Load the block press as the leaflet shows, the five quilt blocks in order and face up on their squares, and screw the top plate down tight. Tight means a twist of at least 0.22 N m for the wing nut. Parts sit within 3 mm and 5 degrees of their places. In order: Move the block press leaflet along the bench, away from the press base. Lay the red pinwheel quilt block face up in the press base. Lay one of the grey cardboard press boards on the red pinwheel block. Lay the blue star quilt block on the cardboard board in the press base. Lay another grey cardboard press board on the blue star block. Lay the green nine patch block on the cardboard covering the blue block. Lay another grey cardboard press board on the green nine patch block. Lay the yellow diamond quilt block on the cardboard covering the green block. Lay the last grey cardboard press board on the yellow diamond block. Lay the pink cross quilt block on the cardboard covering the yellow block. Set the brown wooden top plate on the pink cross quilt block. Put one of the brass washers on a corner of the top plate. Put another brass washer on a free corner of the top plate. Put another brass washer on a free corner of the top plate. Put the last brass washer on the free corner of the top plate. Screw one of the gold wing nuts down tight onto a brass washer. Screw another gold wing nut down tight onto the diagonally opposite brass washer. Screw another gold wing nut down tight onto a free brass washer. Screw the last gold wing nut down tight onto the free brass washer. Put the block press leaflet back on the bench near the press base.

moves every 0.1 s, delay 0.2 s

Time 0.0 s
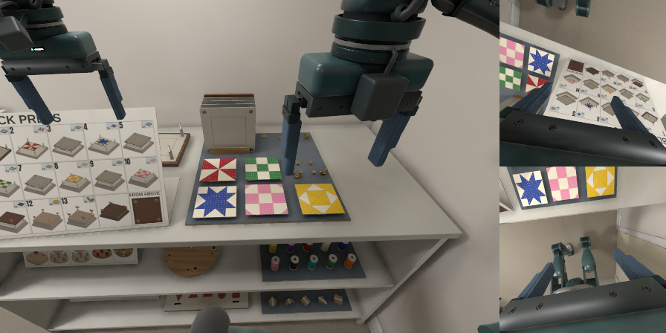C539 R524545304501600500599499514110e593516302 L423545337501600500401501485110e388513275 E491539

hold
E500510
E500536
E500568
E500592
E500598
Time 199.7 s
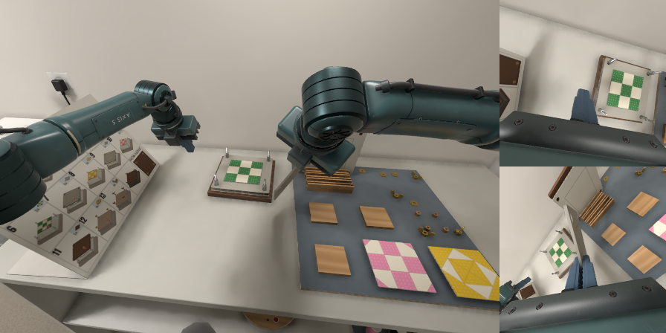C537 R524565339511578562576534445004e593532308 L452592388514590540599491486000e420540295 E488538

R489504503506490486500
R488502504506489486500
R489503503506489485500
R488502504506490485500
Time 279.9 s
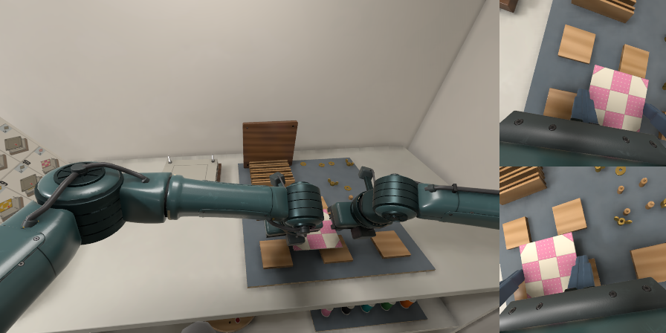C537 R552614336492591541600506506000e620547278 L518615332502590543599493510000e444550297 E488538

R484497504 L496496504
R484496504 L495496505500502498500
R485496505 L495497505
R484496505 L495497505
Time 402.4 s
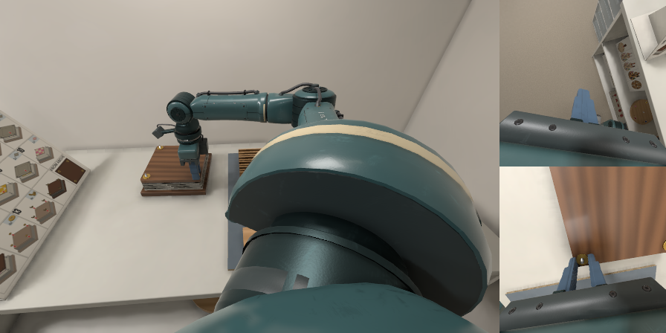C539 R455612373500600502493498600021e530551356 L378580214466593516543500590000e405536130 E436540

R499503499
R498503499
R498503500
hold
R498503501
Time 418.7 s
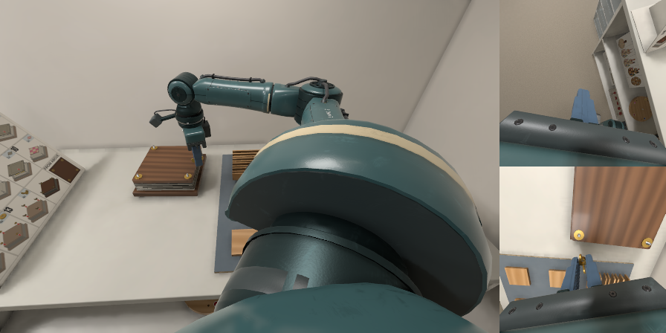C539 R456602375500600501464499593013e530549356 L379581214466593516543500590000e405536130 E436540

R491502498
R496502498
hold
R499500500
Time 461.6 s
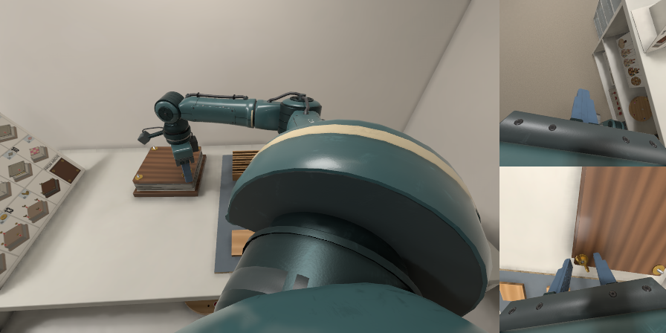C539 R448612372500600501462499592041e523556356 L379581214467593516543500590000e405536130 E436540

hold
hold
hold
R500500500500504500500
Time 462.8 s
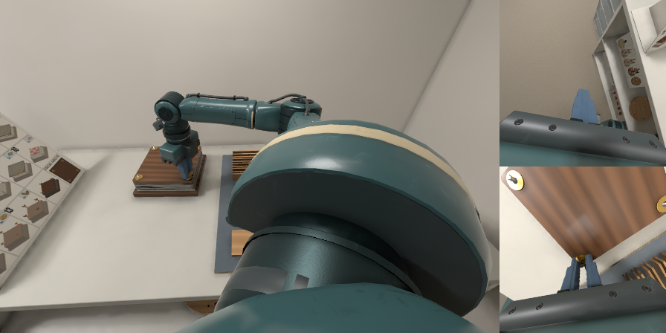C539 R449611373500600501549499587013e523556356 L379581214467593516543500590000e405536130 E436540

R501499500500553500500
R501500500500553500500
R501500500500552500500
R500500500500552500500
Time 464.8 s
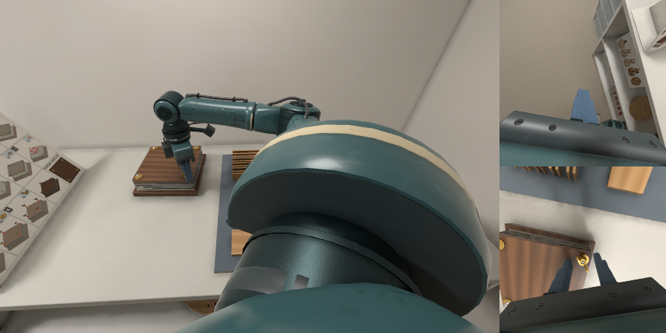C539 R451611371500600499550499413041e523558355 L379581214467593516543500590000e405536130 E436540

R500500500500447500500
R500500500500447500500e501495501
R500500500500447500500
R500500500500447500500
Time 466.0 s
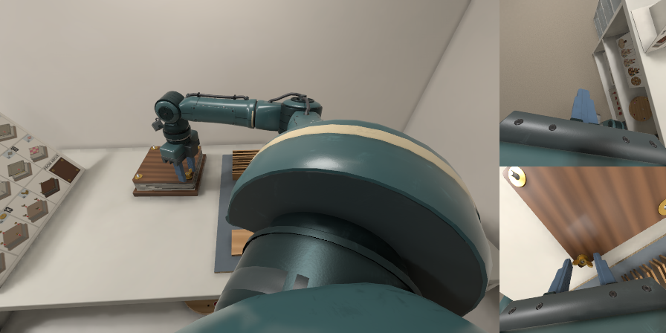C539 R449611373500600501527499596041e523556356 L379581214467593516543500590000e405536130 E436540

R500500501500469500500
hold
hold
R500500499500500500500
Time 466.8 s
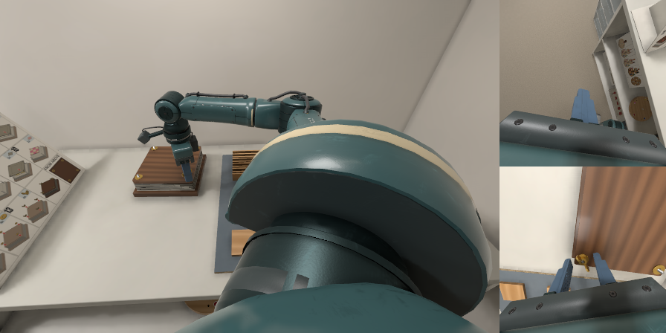C539 R448611372500600500462500592035e523555356 L379581214467593516543500590000e405536130 E436540

hold
hold
R500500500500503500500
R500500500500522500500
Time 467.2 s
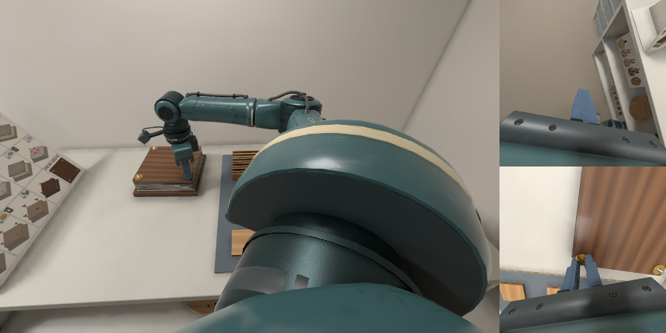C539 R448611372500600500462500593013e523555356 L379581214467593516543500590000e405536130 E436540

R500501500500542500500
R500501500500551500500
R500501500500552500500
R500500500500553500500
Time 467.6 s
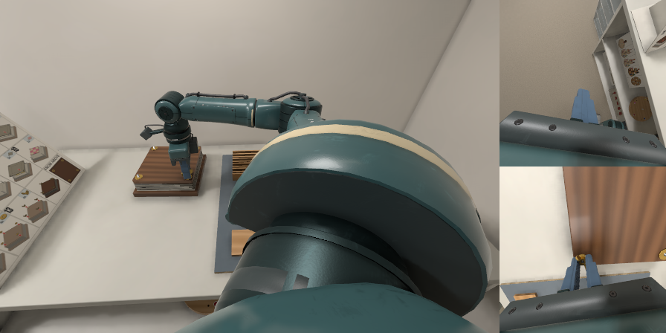C539 R449611372500600501493499600013e523556356 L379581214467593516543500590000e405536130 E436540

R501500500500553500500
R501500500500553500500
R501500500500553500500e499499500
R501500500500553500500
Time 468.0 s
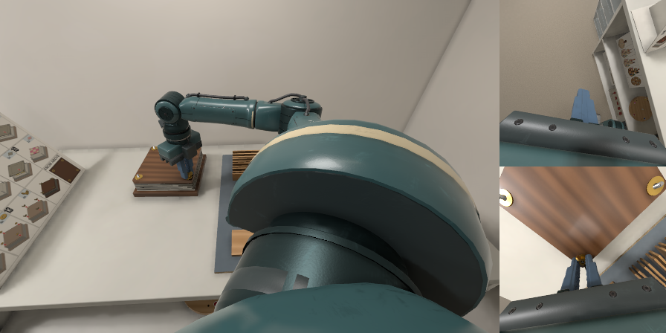C539 R450611373500600501565499576013e523557356 L379581214467593516543500590000e405536130 E436540

R501500500499553500500
R501500500499553500500
R501500500500553500500
R501500501500553499500
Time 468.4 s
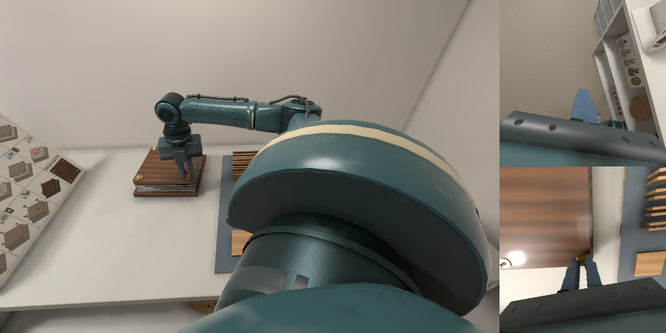C539 R451612372500600500600500508013e523558356 L379582214467593516543500590000e405536130 E436540

R501500501500553499500e499500501
R501500501500553500500
R501500501500550500500
R500500501500531500500
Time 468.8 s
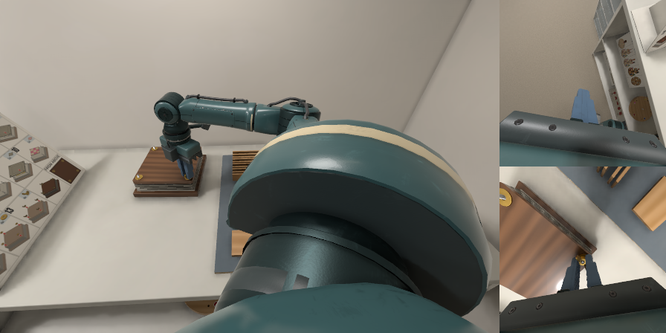C539 R451612371501600499576499435013e523558356 L379581214467593516543500590000e405536130 E436540

R500500501500511500528
hold
hold
hold
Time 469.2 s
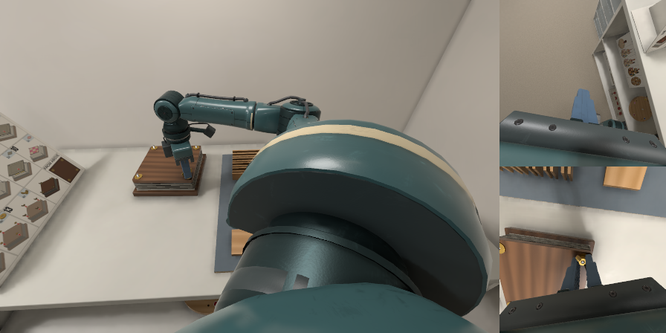C539 R450611371500600499538499408015e523558356 L378581214466593516543500590000e405536130 E436540

hold
hold
R500500500500497500500
R500500500500478500500
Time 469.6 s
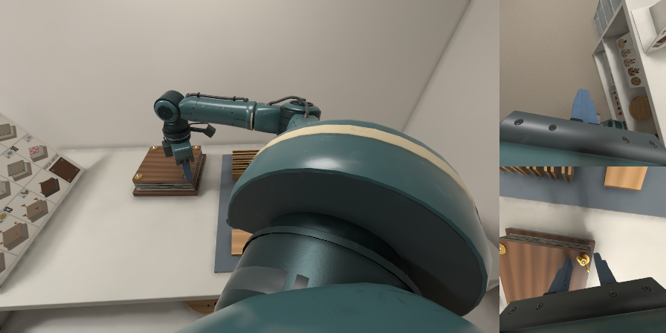C539 R451611371500600499538499408041e523558356 L379581214467593516543500590000e405536130 E436540

R500500500500458500500
R500500500500449500500
R500500500500448500500
R500500499500447500500
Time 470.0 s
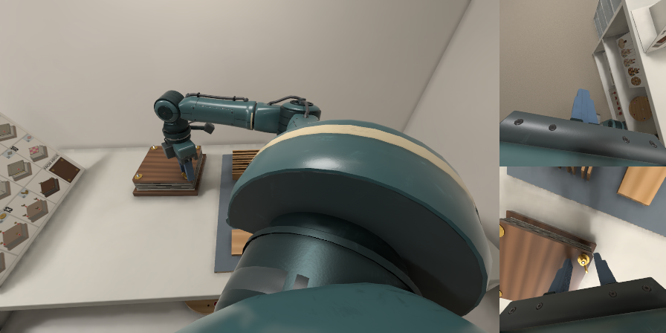C539 R451611371500600499565499424041e523558356 L379581214467593516543500590000e405536130 E436540

R500500499500447500500
R499500500500447500500
R499500500500448500500e501495501
R500500499500447500500
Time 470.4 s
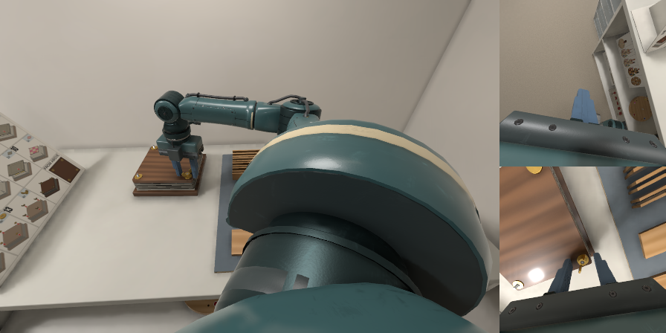C539 R451611372501600500600499492041e523557356 L379581214467593516543500590000e405536130 E436540

R501500500500447500500
R501500500500447500500
R500500500500448500500
R500500500500447500500
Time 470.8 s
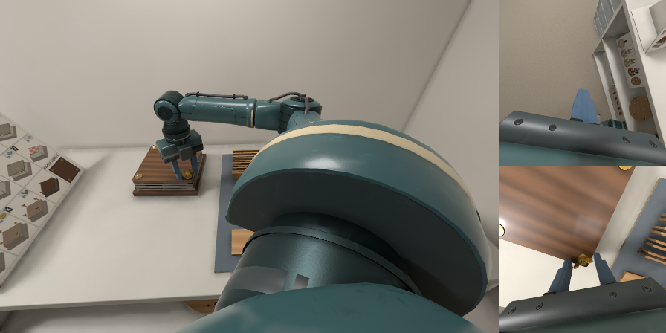C539 R450611373501600500576499565041e523556356 L379581214467593516543500590000e405536130 E436540

R500500500500447500500
R500500500500447500500
R500500500500451500500
R500500500500469500500
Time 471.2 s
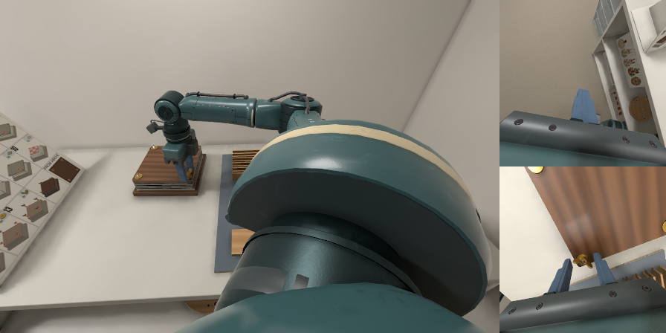C539 R449611372500600501508499600041e523556356 L379581214467593516543500590000e405536130 E436540

hold
hold
R500500500500500500500
hold
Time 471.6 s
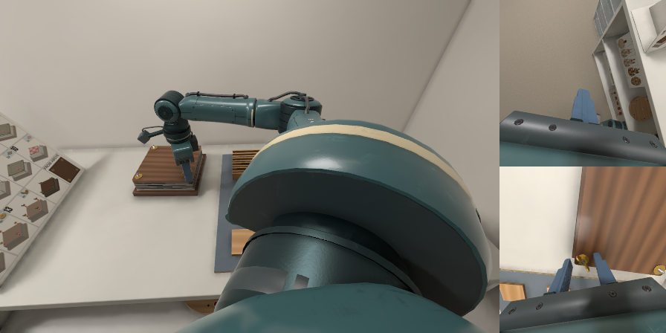C539 R448611372500600501462499592041e523556356 L379581214467593516543500590000e405536130 E436540

hold
R500500500500500500470
hold
hold
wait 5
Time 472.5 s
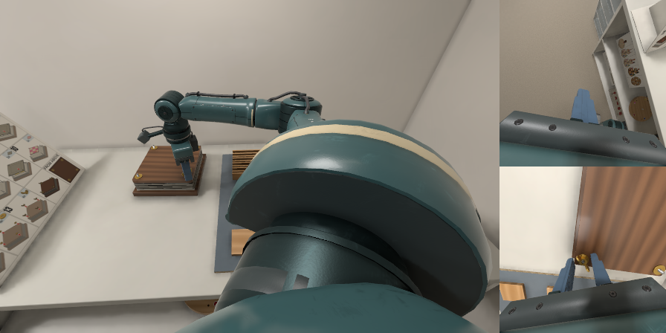C539 R448611372500600500462499592026e523556356 L379581214467593516543500590000e405536130 E436540

hold
hold
R500500500500505500497
R500500500500513500500
R500500500500519500500e500497500
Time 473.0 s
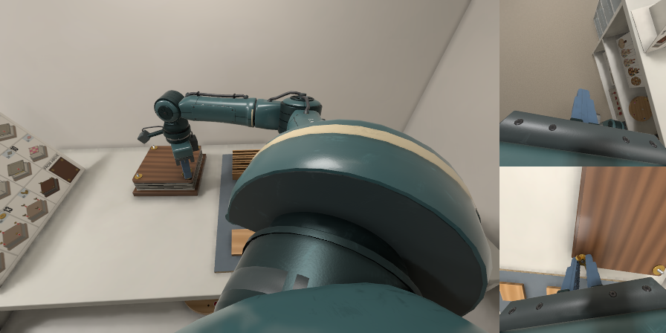C539 R448611372500600501462499592013e523556356 L379581214467593516543500590000e405536130 E436540

R500500500500521500500
R500500500500521500500
R500500500500521500500
R500500500500521500500
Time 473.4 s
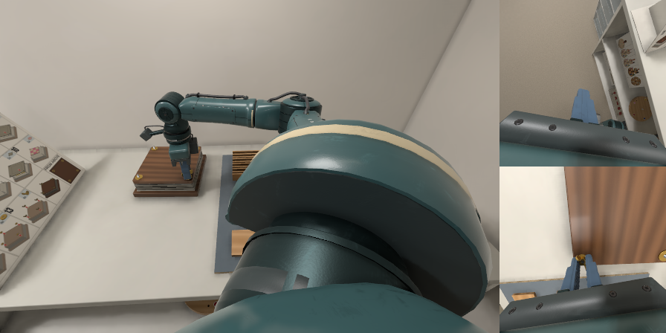C539 R449612372500600501485499599013e523556356 L378581214466593516543500590000e405536130 E436540

R500499500500521500500
R500499500500521500500
R500500500500521500500
R500500500500521500500
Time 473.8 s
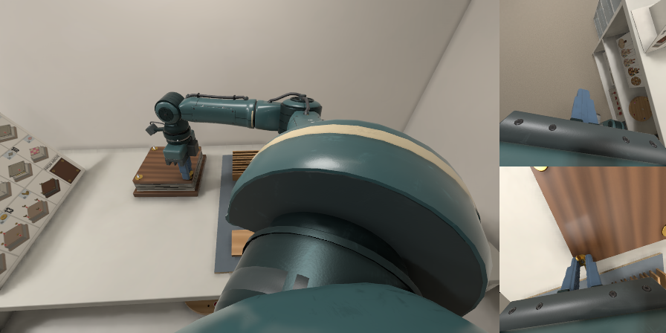C539 R449612373500600501517499599013e523556356 L379582214467593516543500590000e405536130 E436540

R500500500500521500500
R500500500500521500500
R500500500500521500500
R500500500500521500500
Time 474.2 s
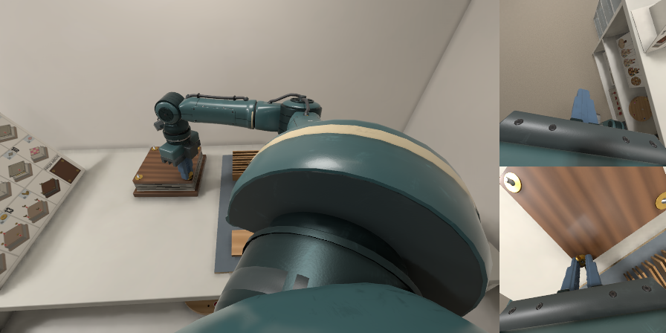C539 R449612373500600501547499589013e523557356 L379582214467593516543500590000e405536130 E436540

R500500500500521500500
R500500500500521500500
R500500501500521500500
R500500501500520500500
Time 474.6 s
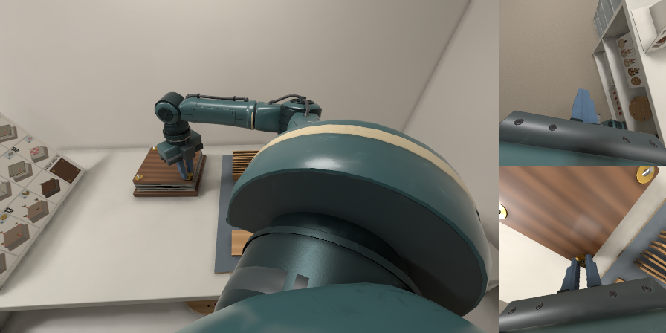C539 R450612373501600501572499570013e523557356 L379582214467593516543500590000e405536130 E436540

R500500501500520500500
R500500501500521500500e501497501
R501500501500521500500
R501500501500521500500
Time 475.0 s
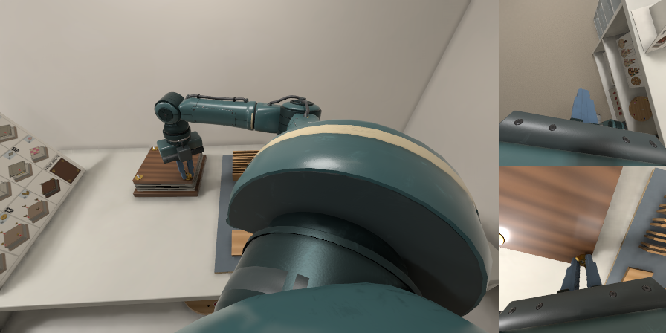C539 R450612373501600500589499545013e523558356 L379582214467593516543500590000e405536130 E436540

R501500501500521500500
R501500500500521500500
R501500500500521500500
R501500500500518500500
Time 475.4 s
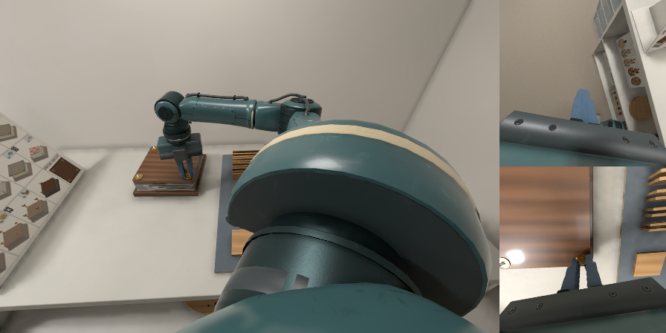C539 R450611372501600500599499515013e523557356 L379581214467593516543500590000e405536130 E436540

R501500500500512500500
R501500500500508500500
R501500500500507500500
R501500500500507499500
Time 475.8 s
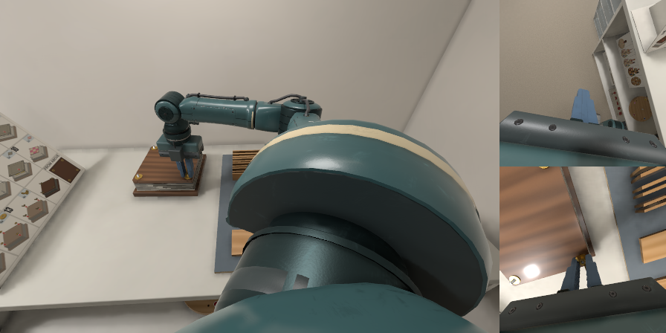C539 R451611372500600499599500489013e523557356 L379581214467593516543500590000e405536130 E436540

R501500500500507499500
R501500500500507500500
R501500500500507500500
R501500500500507500500
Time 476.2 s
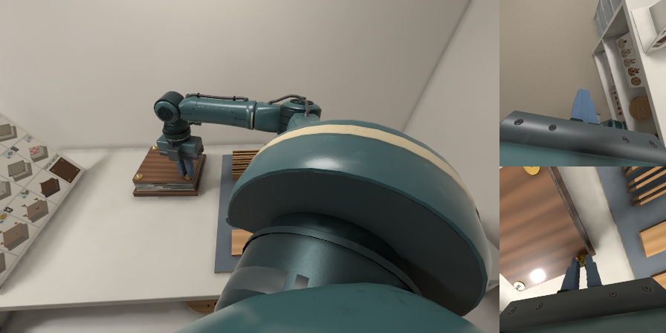C539 R451611372501600499598499479013e523557356 L379581214467593516543500590000e405536130 E436540

R501500500500507500500
R501500500500507500500
R501500501500507499500
R501500501500507499500
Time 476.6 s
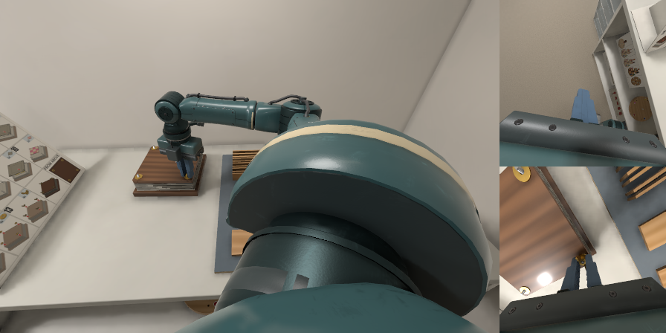C539 R451611372500600499595500468013e523557356 L379581214467593516543500590000e405536130 E436540

R501500501501507500500
R501500501501507500500
R501500501500507500500
R501500501500507500500
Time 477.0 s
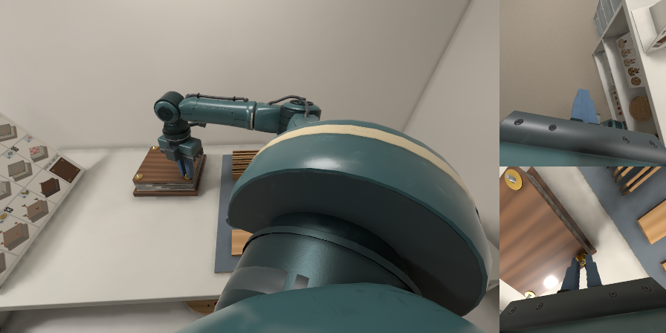C539 R451611372500600500591499459013e523558356 L379581214467593516543500590000e405536130 E436540

R501500501500507500500
R501500501500507500500
R501500501500507500500
R501500501500507500500
